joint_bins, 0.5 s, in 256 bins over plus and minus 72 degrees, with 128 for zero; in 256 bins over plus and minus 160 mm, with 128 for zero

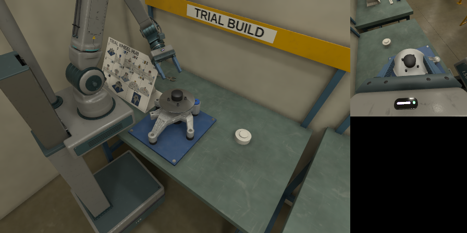R joints -4 19 5 132 -59 65 -30, 396 -121 296, -9 -78 -62, -99 12 0, 79. Torso joints 606. Base. Camera -145 -734 882, 46 50 -73, 74 -67 1

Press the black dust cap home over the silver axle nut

125 124 130 125 133 134 124 184 128 128 128 128
